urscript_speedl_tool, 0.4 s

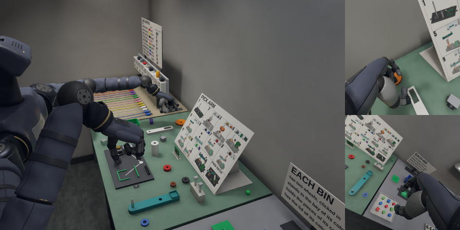R -111 424 561, 0 100 0, 93 0 37, 23, tips 14 21 124, 15 74 125, 6 43 74, -10 40 66, -21 39 59. L -8 682 1316, 16 95 -28, -95 7 -30, 18, tips 17 -24 106, 17 -70 108, 6 -44 74, -10 -40 66, -21 -39 59. Base. Camera 788, 1 47 88, 100 -1 0

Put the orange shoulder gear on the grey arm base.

speedl(in_tool([0.000, 0.000, 0.000, 0.00, 0.00, 0.00]), a=5) # right
rq_move(193) # right
set_thumb([0.000, 0.000, 0.000]) # right
set_index([0.000, 0.000, 0.000]) # right
set_middle([0.000, 0.000, 0.000]) # right
set_ring([0.000, 0.000, 0.000]) # right
set_little([0.000, 0.000, 0.000]) # right
speedl(in_tool([-0.070, -0.104, 0.015, 0.19, 0.16, -0.68]), a=5) # left
rq_move(207) # left
set_thumb([0.000, 0.000, 0.000]) # left
set_index([0.000, 0.000, 0.000]) # left
set_middle([0.000, 0.000, 0.000]) # left
set_ring([0.000, 0.000, 0.000]) # left
set_little([0.000, 0.000, 0.000]) # left
set_base([0.000, 0.000, 0.000])
